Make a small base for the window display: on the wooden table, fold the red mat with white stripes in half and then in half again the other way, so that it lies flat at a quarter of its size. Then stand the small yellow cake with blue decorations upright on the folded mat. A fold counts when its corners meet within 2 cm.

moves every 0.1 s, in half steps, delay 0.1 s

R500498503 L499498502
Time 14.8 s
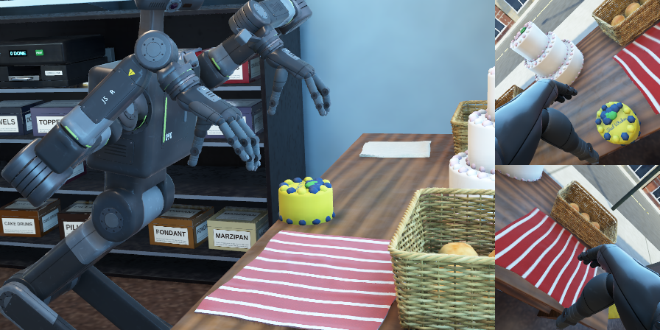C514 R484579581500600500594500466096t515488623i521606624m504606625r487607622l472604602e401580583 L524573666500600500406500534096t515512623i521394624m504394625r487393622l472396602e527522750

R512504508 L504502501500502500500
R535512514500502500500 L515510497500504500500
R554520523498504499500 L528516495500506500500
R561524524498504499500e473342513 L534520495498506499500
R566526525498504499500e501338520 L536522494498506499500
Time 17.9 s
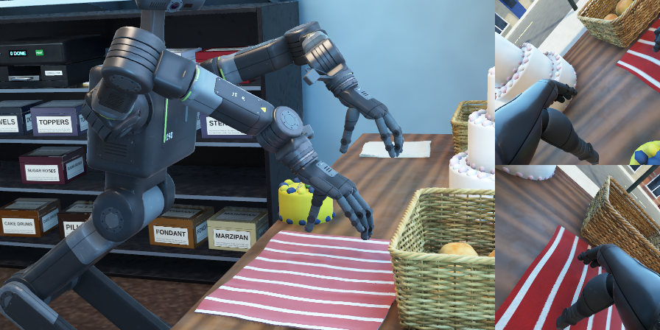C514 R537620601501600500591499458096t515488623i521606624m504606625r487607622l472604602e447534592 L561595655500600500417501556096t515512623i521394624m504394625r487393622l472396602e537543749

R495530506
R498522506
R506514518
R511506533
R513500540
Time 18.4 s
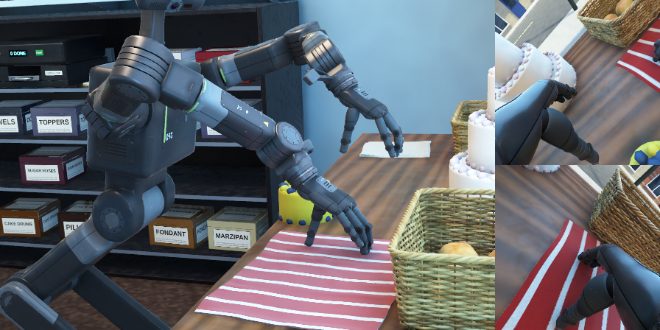C514 R537629603501600500591499458096t515488623i521606624m504606625r487607622l472604602e450538591 L561595655501600500417501556096t515512623i521394624m504394625r487393622l472396602e537543749

R510500538
R506500524
hold
Rt501500500
hold
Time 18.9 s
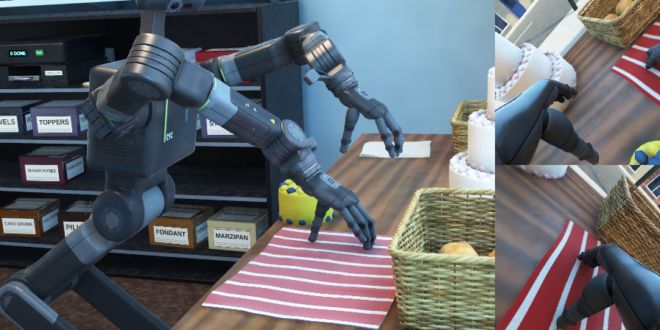C514 R539629609501600500591499458096t514488623i521606624m504607625r487607622l472604602e455537593 L561595655500600500417501556096t515512623i521394624m504394625r487393622l472396602e537543749

R499496502
R499476502m501499500
R497454497t501500500
R488444477500502500500
R477450451500504500500
R466468423500506500500m499500500
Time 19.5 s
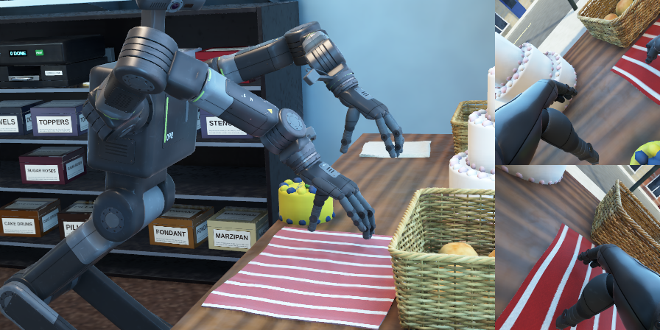C514 R538622607501600500591499458096t515488623i521606624m505606625r487607622l472604602e451533593 L561595655500600500417501556096t515512623i521394624m504394625r487393622l472396602e537543749

R460486405500508500500 L497498500
R457496397499508502500 L492504485
R457496397499506502500 L483510464
R457498400500506500500 L473518442
R456498398500508500500 L468522427
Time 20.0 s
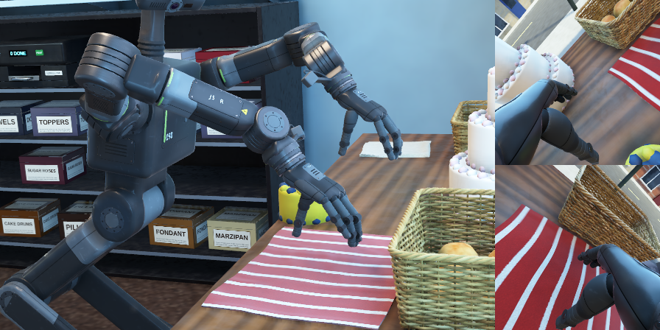C514 R528618583501600500588499452096t516488623i521606624m504606625r487607622l472604602e435536587 L559596651500600500417500556096t515512623i521394624m504394625r487393622l472396602e536544745

R456496398500508500500 L464524419e474530417
R457496400498508499500 L463524418e472552416
R459498401497506500500 L463528418e465558415
R460496405499506502500 L463534420e457552415
R467496424500506500500 L470548434
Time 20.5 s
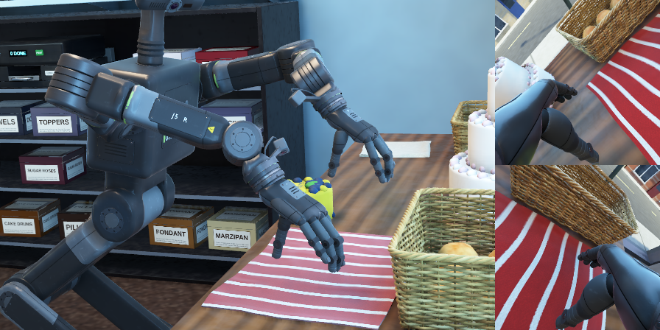C514 R517618555501600500585499447096t516488623i521606624m504606625r487607622l472604602e423543584 L550603630500600500417500556096t515512623i521394624m504394625r487393622l472396602e529554724

R476496448 L476560448e462556443
R488496477 L485554468e473552464
R495496496 L490542487
L497520497
L499506502
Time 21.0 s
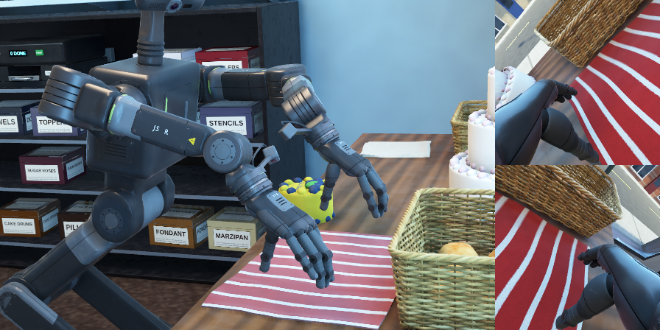C514 R512618543501600500583499445096t516488623i521606624m504606625r487607622l472604602e420547583 L545617617500600500417500556096t515512623i521394624m504394625r487393622l472396602e522565712

hold
hold
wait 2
L499496504
hold
hold
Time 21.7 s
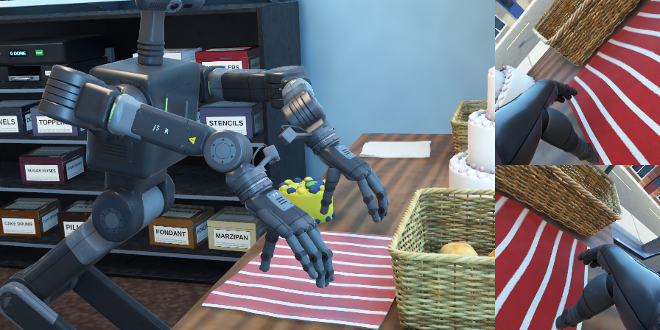C514 R512618543501600500583499444096t516488623i521606624m504606625r487607622l472604602e420547583 L545618617500600500417501556096t515512623i521394624m504394625r487393622l472396602e521566712

hold
hold
hold
L499498504
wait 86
R500518494 L500518503
R500538487 L502540501
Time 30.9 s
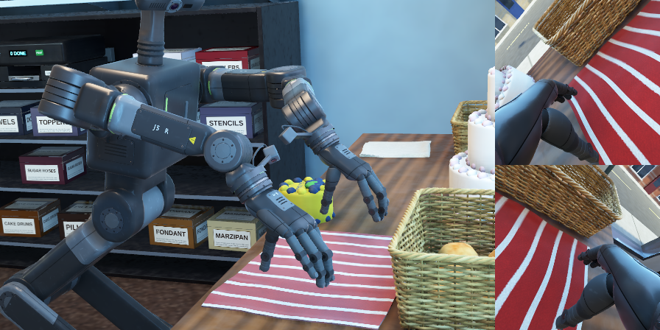C514 R512618543501600500583499445096t516488623i521606624m504606625r487607622l472604602e420547583 L545618618500600500417501556096t515512623i521394624m504394625r487393622l472396602e522566712

R502544489 L503546500500498500500e491538492
R501538493 L502538501e491540495
R498530499 L500530503e491532498
R499520502498498499500 L499522504
R499510504 L497510503
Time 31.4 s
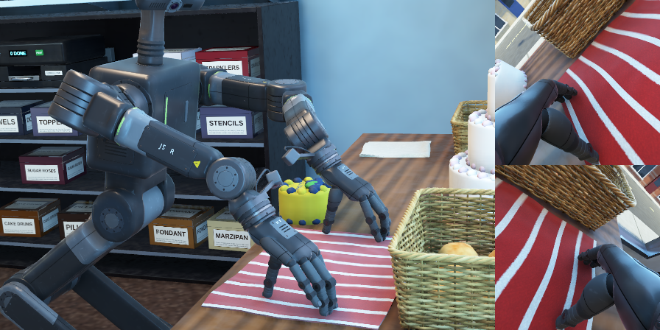C514 R513629540501600500583499445096t515488623i521606624m503606625r487607622l472604602e425549582 L546629617501600500416501555096t515512623i521394624m504394625r487393622l472396602e521574711

Rm501501500
hold
Rt500501500
Rm501501501
hold
hold
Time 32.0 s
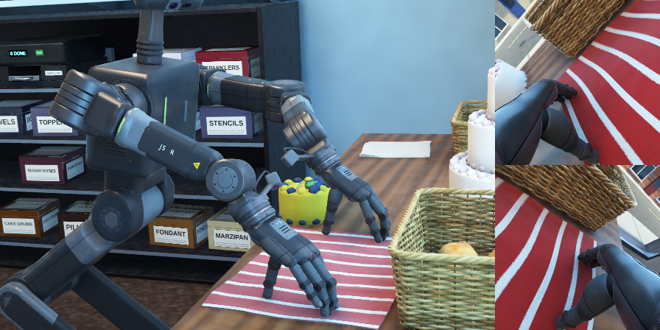C514 R513629540502600499584498445096t515487622i521606624m504606625r487607622l472604602e426550582 L546629617501600499416501555096t515512623i521394624m504394625r487393622l472396602e520574711

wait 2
Rt500502500m501502500 Lm500500501
Rt500503500
hold
Rt500504501m501501500 Lt501501500m501500501
R497506503t500505501
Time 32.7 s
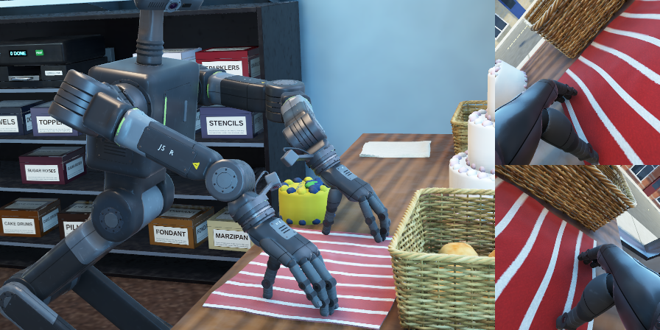C514 R513629540502600499584498445096t515488622i521606624m504607625r487607622l472604602e426550582 L546629617501600499416502555096t515512623i521394624m504394626r487393622l472396602e520574711

hold
Rt500504501
hold
Rm501499501
hold
Lm501500500
hold
hold
Rm500499500
Lm500499500
Rm500498500 Lt501500500
hold
hold
Rt499503501m500498501
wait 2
Lt501499500
hold
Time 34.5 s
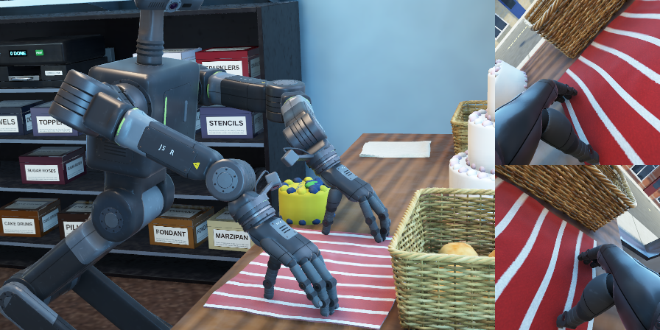C514 R513629540502600499584498445096t515490623i521606624m504607625r487607622l472604602e426550582 L546629617501600499416501555096t515513623i521394624m504394625r487393622l472396602e520574711

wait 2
Rm501497501
hold
R497508503500500503500t500502500 Lt501498501
hold
Lt501497501
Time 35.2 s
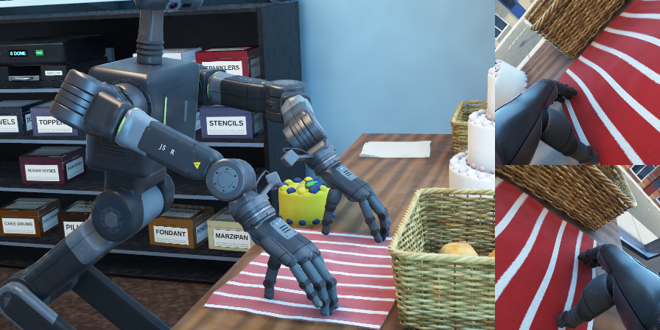C514 R513629540501600499584498445096t515490623i521606624m504607625r487607622l472604602e426550582 L546629617501600499416502555096t515513623i521394624m504393625r487393622l472396602e520574711

R495508503502500501500 Lm501499501
Lt501497501
Lt501496501m501500501
hold
L500508503
Rm500497500 Lt501496500
Rm499497500 Lt501497500
hold
R497506503 Lt501497501
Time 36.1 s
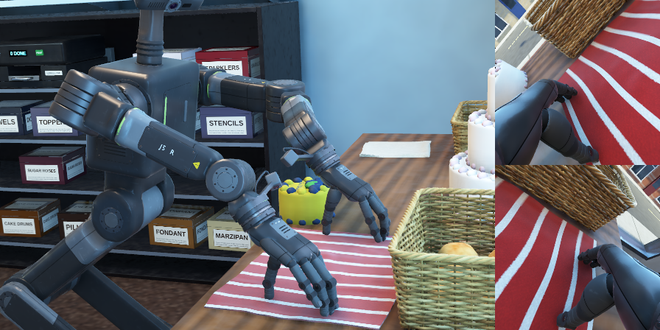C514 R513629540502600499584498445096t515491623i521606624m504607625r487607622l472604602e426550582 L546629617501600499416502555096t516510623i521394624m504393625r487393622l472396602e520574711

Rm500497501 Lm501501500
Lt500497501
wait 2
Lt500498500
hold
Lm500501501
Rm500497501
hold
Lt500498501
Rt501502501
hold
Lt499498500
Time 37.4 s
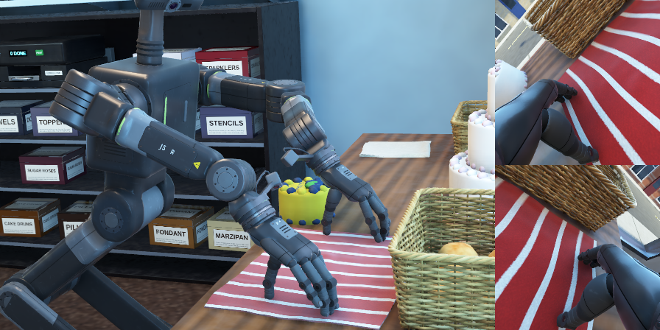C514 R513629540502600499584498445096t515490623i521606624m504606625r487607622l472604602e426550582 L546629617501600499416502555096t516510623i521394624m504394625r487393622l472396602e520574711

hold
hold
Rm500498501 Lt500497501
hold
hold
hold
hold
Lt500498500
hold
hold
Lt500499500
hold
hold
Rm500498500
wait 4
Lm501501501
hold
hold
hold
Lm501501500
Rm500498501
hold
hold
hold
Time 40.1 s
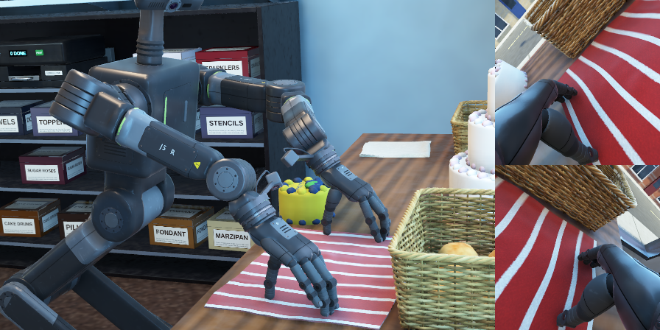C514 R513629540501600499584498445096t515491623i521606624m504606625r487607622l472604602e426550582 L546629617501600499416502555096t516509622i521394624m504394625r487393622l472396602e520574711

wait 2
Rt500504502i500499500r500499500l500499500 Lt500495503i500501501m501503501r500501500l500501500
R497508503502502501500t500513502i500494501m500493500r500493500l500495503 L499508502502502501500t500486503i500506501m500508500r500507500l500505503
R496508505502504501500t500516501i500489501m500488500r500488500l500492504 L497508503502504501500t499483501i500511501m500513500r500512500l500508504
Rt500514501i500486501m500488500r500488500 L499508504500504500500t499487500i500514500m500513500r500512500
R496508502500502500500t500512500i500488500m500488500r500488500l501493503 Lt500489500i500512500m500513501r500512500l501507503
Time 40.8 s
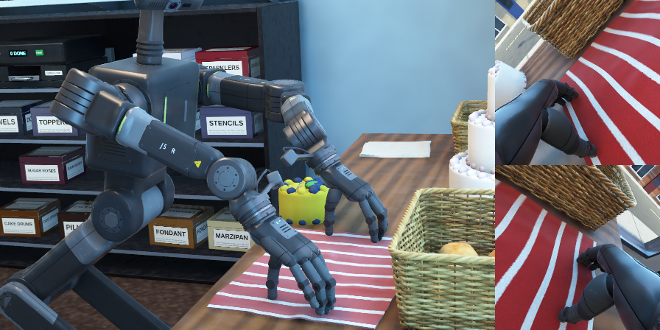C514 R513629540501600500583499444084t515499624i521596625m504599625r488597622l472598606e426549582 L545629617501600500417501556084t515501624i521404625m504402625r488403622l472402606e520574711

R497508500500504500500t500513500i500488500m500488500r500488500l501493503 L503510503500504500500t500488500i500512500m500513500r500512500l501507503
Ri500490500m500488500r500489500l500489502 L502510501t500498500i500506500m500512500r500511500l500511502
R497508500499504502500t501507500i500495500m500494500r500495500 L500510503500504500500i500505500m500505500r500505500
Rt501506500i500497500m500495500r500497500l500495500 Li500504500m500505500r500503500l500505500
R497510503500504500500m500495500l500498500 L500510503500504500500t500488500i500504500m500502500r500503500l500504500
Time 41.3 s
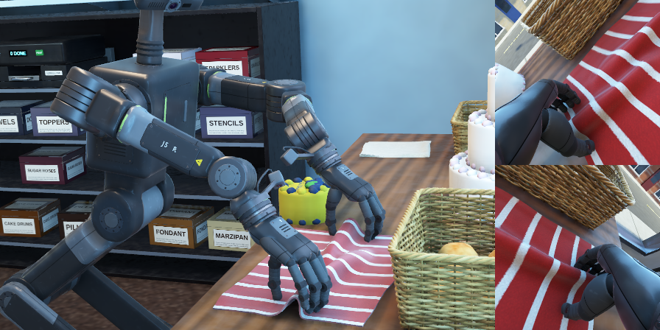C514 R513629540501600499581499442062t514506624i521582625m504585625r488582622l472584609e427549582 L546629617501600500419501559066t515497624i521417625m504415625r488418622l472416609e521574711

R496510502500506500500t501506500 L499510504500504500500t501469497i500513499m500507499
Rt501502500m500500501r500499500l500498500 L499510504500504500500t503452490i500522496m500511498r500503500l500503500
R497510500500504500500t502519499i500491499m500496500r500495500l500495500 L502510504500504500500t504454487i499524495m500514498r500505500l500505500
R497510500500506500500t503534494i499483497m500492498 L502508501500506500500t503476492i499518496m500513499r500510500l500510500
R496510502499506502500t503538492i499482497m500490498r500495500l500496500 L500506503500506500500t500498501i500510499m500509500r500513500l500513500
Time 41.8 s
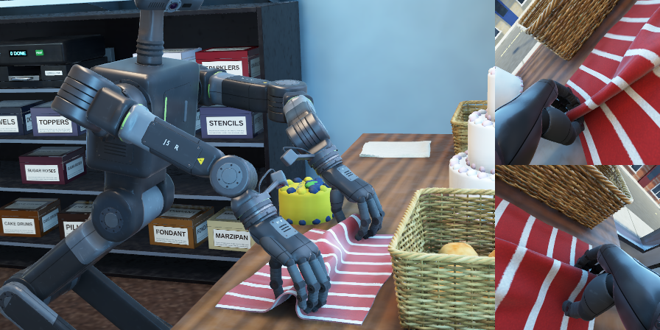C514 R513629540501600500579499439055t514510624i521578625m504581625r488579622l472581609e427548582 L546629617501600499421501561007t517455617i521436623m504428623r488423622l472421609e521575712

R496508502499506502500t502522495m500491499r500493500l500493500 L499506504500506500500t499505503i500507500m500505501r500512500l500511500
R496506502500508500500t500501501i500495500m500494501r500491500l500491500 L499506504500506500500t499509504i500503501r500509500l500508500
R495504503502508501500t499492504i501498501m500495501r500491500l500490500 L496506505502506501500t499508503m500501501r500507500l500506500
Rt499490504i501500501r500493500l500493500 Lt499507503
Rt499492503i500501501m500498501r500495500l500495500 L496508505502502501500t499506502i500500501r500503500l500503500
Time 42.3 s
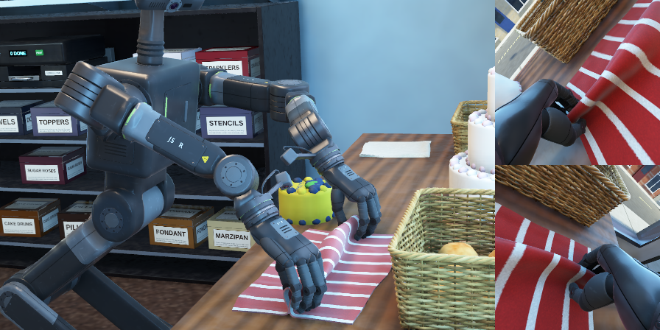C514 R513629540501600499575498434012t516537621i521561623m504568624r488566622l472568609e428547583 L546629617501600499425502566009t516463622i521440624m504437624r488440622l472438609e523575713

Rt499494502i500501501r500496500l500496500 Lm500500501
Rt499494502 Lt500505502l500502500
Ri500501501m500499501r500497500 Lm500501501r500501500
Rl500499500
Rl500499500 Lr500502500l501501500
R495508503m500499500r500498500l500498500 Lm500501500
Rt500506498i500496499m500496499 L496510505502498501500t501493498i500505499m500504499l500501500
R495508503500496500500t502521492i500488496m500492498 L496510505502496501500t502478491i500513495m500508497
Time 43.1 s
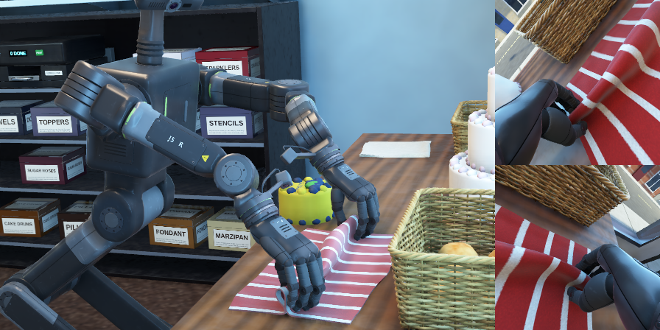C514 R513629540501600499575499434016t516533623i521561624m504566625r488560622l472562609e428546583 L546629617501600499425502566012t515466623i521441625m504438625r488444622l473442609e523574713

R495508503500492500500t504534483i499480492m500489496 L497508503502492501500t505465481i499521491m500511495r500501500l500501500
R495506503502492501500t505532482i499481492m500489496r500499500l500499500 L497508503502492501500t505466480i499521491m500511496l500501500
R495506503500492503500r500498500l501498500 L497506503502492501500r500501500l500501500
R496506502500492503500t505528483i500479491m500493498r500497500l501497500 L499508504502492501500t505466480i499522490m501510497r500502500l500502500
R496506502500492503500t506529483i500478491m501492498r500497500l500497500 L500508506500490500500t506465479i500524489m501510496r500503500l500503500
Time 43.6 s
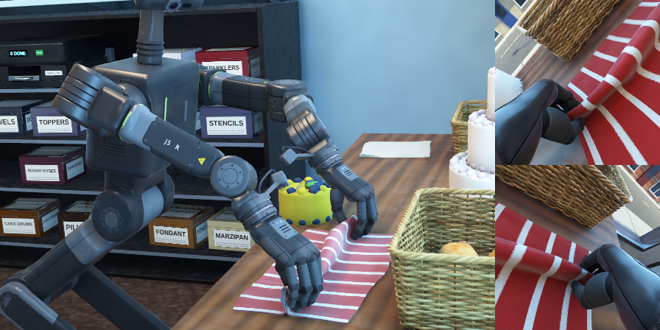C514 R513629540502600499579498438000t515544619i519557624m504557622r488558622l472560609e427548583 L546629617501600499422501562001t515460621i520444624m504444623r488445622l472443609e522574712

R495508503502492501500i499477490m501491497r500497500l500497500 L500508506500490500500t506464479m501511496r500503500l500503500
R495508503502492501500t505530482i497477490m500490497r500497500l500497500 L500508506502492501500t506463478i500525489m501511495r500503500l500503500
R495508503500492503500t505531481i496477489m500490496r500497499l500497500 L499508504502492501500
R495508503500492503500i497476489m500490496r500497499l500497500 L500510503502492501500t506462477i499526488m501512495r500502500l501502500
R496508502500492503500t506532480i498475488m501489496r500497500 L502510504503492500500
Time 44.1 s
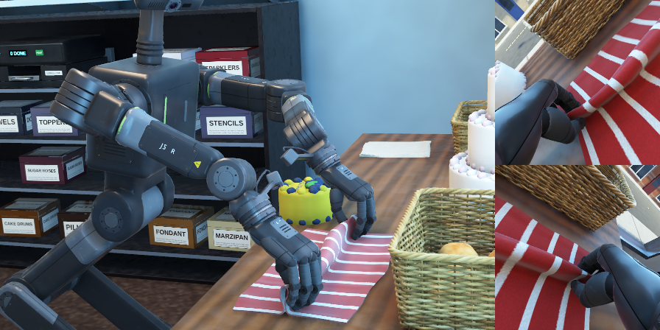C514 R513629540502600499583498445000t515545620i522556625m504555623r488553622l472555609e426550582 L546629617501600498417502556000t515460622i520445625m504445624r487449622l472447609e521574711

R496510502502492501500l500498500 L500510506503490500500r500502499
R496510502502492501500t506533479i498474487m501489495r500498500 L499510504502490501500t506460476i498526487m501512494l500501500
R493498502500494503500 L499500504502494501500
R493478502r500498499l500499500 L499484504m500513494r500501500l500501500
R499456502497498497500t506534479i498473487m501489495 L500464503l500501500
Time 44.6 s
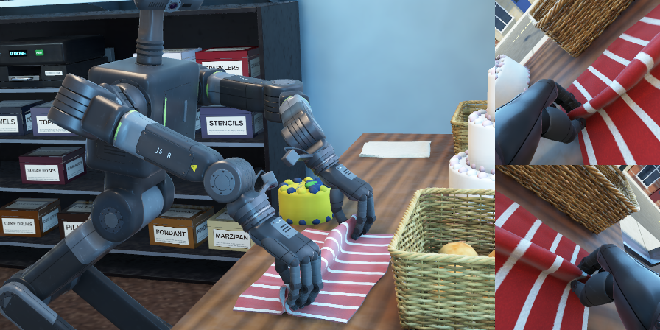C514 R513628540501600500587499451000t515545621i521556625m504554624r487551622l472552609e425551582 L546628617501600499413502550000t516460623i522445626m506445625r487451621l473449609e519574710

R502436501495498490500 L500446503498500496500i497527486r500501500l500501500
R504430501492496482500t506534478r500499500l500499500 L503438503495500490500t506461476i497528486m501513494r500501500l500501500
R510432498487494475500t506535477i497472486m501488494r500498500l500498500 L507434501493500486500l500501500
R514438496485492471500 L513434498490500484500i497529486r500501500
R515442495485492468500m501488494 L515436495489500480500t506460475i497530485m501513493
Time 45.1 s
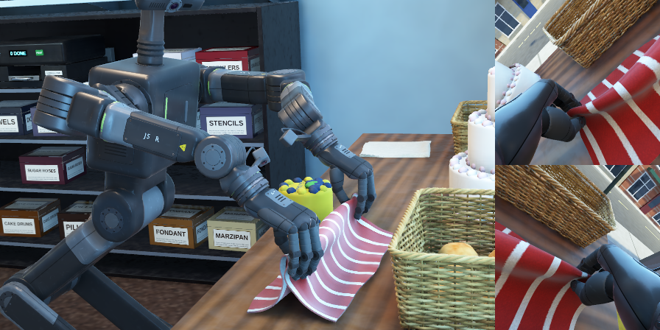C514 R515614539513599494588486454000t515545621i522555626m504554624r487549621l472551609e417551582 L547616617507600496413508549000t516458623i522444626m504447625r487452622l472450609e521567711

R514452496487494473500 L514444496489500480500
R508464499489496480500t506536477i496472486m502488494 L510456498490500484500
R504476501492498488500r500499500 L506472502495500490500i497531485
R502488501497498495500
Ri496471485 L500496503498500499500
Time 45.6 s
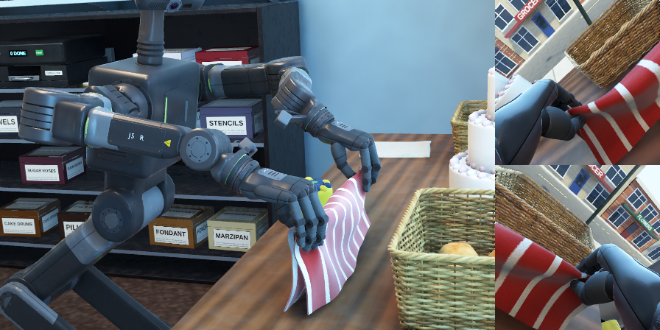C514 R518603537533593485585464461000t516545622i522555626m503553625r487548621l472550609e410554582 L551603615521597488416524548000t516457623i522443627m501449625r487453622l472451609e522560713

Lt506461475i497532484m504512494
hold
hold
Lm498514492
R498498506 L497500503
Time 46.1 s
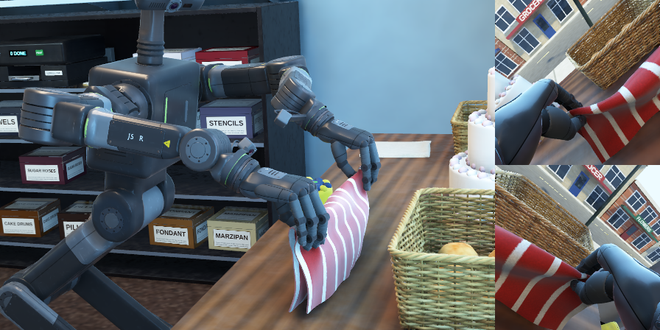C514 R519603537534593484584462462000t516546622i522555627m504553625r487547621l472550609e410554582 L551603615522597487416525548000t518457623i523443627m508447626r487453622l472451609e522560713

hold
Lt505461475
hold
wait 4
R506492502500500497500 L504492501
R511486499498500496500 L513486498498500499500
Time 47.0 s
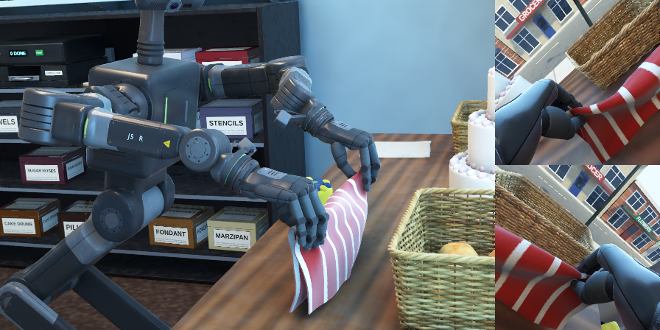C514 R519603537534593484584462462000t515546622i522556627m504553625r487547621l472550609e410555582 L551603615522597487416525548000t517456623i522443627m502450625r487453621l472451609e522560713

R513482498498500496500 L514484496498500496500
R513484498498500496500 L513486498
R507490501 L506490500
hold
Rm501487493
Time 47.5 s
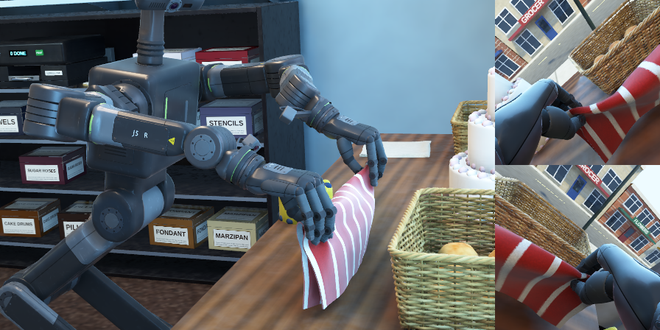C514 R522600536537591484583460462000t516546622i522556627m504554625r487547621l472550609e412553582 L554600614524596487416527548000t517456623i522443627m502450625r487453621l472451609e522559712

L499496504498500499500
hold
hold
hold
L499498502
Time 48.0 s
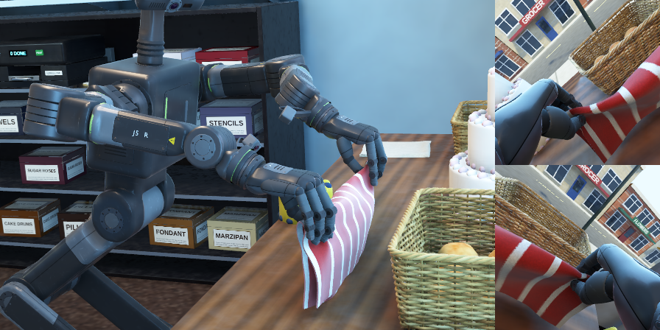C514 R522600536537591484583460462000t515546622i522556627m504554625r487547621l472550609e412553582 L554600614524596486416528547000t517456623i522443627m502450625r487453621l472451609e522559713

hold
hold
hold
hold
hold
